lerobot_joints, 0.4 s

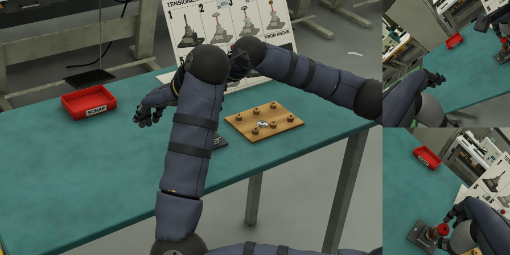R joints 86 2 -61 59 39 -91 52, 700 0 113, 0 0 -100, 99 -12 0, 17, tips 15 24 125, 15 70 126, 6 43 74, -10 40 66, -22 39 60. L joints 81 37 -34 100 55 -115 37, 562 241 228, 0 0 -100, -100 0 0, 96, tips 15 12 123, 21 -106 124, 4 -106 125, -13 -107 122, -28 -104 102. Torso joints 549. Base. Camera -95 804 852, 60 -56 -58, -67 -74 3
{"right_j1.pos": 86.0, "right_j2.pos": 1.9, "right_j3.pos": -60.6, "right_j4.pos": 58.7, "right_j5.pos": 39.3, "right_j6.pos": -90.6, "right_j7.pos": 52.0, "right_grip.pos": 18, "right_thumb_x.pos": 15.1, "right_thumb_y.pos": 24.4, "right_thumb_z.pos": 124.6, "right_index_x.pos": 15.2, "right_index_y.pos": 69.7, "right_index_z.pos": 125.6, "right_middle_x.pos": 6.2, "right_middle_y.pos": 43.4, "right_middle_z.pos": 74.1, "right_ring_x.pos": -10.0, "right_ring_y.pos": 39.9, "right_ring_z.pos": 65.5, "right_little_x.pos": -21.6, "right_little_y.pos": 38.7, "right_little_z.pos": 59.8, "left_j1.pos": 80.9, "left_j2.pos": 36.7, "left_j3.pos": -34.0, "left_j4.pos": 99.6, "left_j5.pos": 55.4, "left_j6.pos": -115.2, "left_j7.pos": 36.8, "left_grip.pos": 100, "left_thumb_x.pos": 15.0, "left_thumb_y.pos": 12.0, "left_thumb_z.pos": 123.1, "left_index_x.pos": 21.1, "left_index_y.pos": -105.7, "left_index_z.pos": 124.2, "left_middle_x.pos": 4.0, "left_middle_y.pos": -106.2, "left_middle_z.pos": 125.3, "left_ring_x.pos": -12.6, "left_ring_y.pos": -106.9, "left_ring_z.pos": 121.5, "left_little_x.pos": -28.2, "left_little_y.pos": -104.4, "left_little_z.pos": 102.2, "t1.pos": 549.0, "forward.pos": 0.0, "left.pos": 0.0, "turn_left.pos": 0.0}

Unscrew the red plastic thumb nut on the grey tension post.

{"right_j1.pos": 86.0, "right_j2.pos": 1.9, "right_j3.pos": -60.5, "right_j4.pos": 58.7, "right_j5.pos": 39.4, "right_j6.pos": -90.5, "right_j7.pos": 51.8, "right_grip.pos": 9, "right_thumb_x.pos": 15.1, "right_thumb_y.pos": 30.4, "right_thumb_z.pos": 124.6, "right_index_x.pos": 15.2, "right_index_y.pos": 63.7, "right_index_z.pos": 125.7, "right_middle_x.pos": 6.1, "right_middle_y.pos": 43.9, "right_middle_z.pos": 73.9, "right_ring_x.pos": -10.0, "right_ring_y.pos": 40.0, "right_ring_z.pos": 65.1, "right_little_x.pos": -21.4, "right_little_y.pos": 38.7, "right_little_z.pos": 59.8, "left_j1.pos": 80.9, "left_j2.pos": 36.7, "left_j3.pos": -34.0, "left_j4.pos": 99.6, "left_j5.pos": 55.4, "left_j6.pos": -115.2, "left_j7.pos": 36.8, "left_grip.pos": 100, "left_thumb_x.pos": 15.0, "left_thumb_y.pos": 12.0, "left_thumb_z.pos": 123.1, "left_index_x.pos": 21.1, "left_index_y.pos": -105.7, "left_index_z.pos": 124.2, "left_middle_x.pos": 4.0, "left_middle_y.pos": -106.2, "left_middle_z.pos": 125.3, "left_ring_x.pos": -12.6, "left_ring_y.pos": -106.9, "left_ring_z.pos": 121.5, "left_little_x.pos": -28.2, "left_little_y.pos": -104.4, "left_little_z.pos": 102.2, "t1.pos": 549.0, "forward.pos": 0.0, "left.pos": 0.0, "turn_left.pos": 0.0}
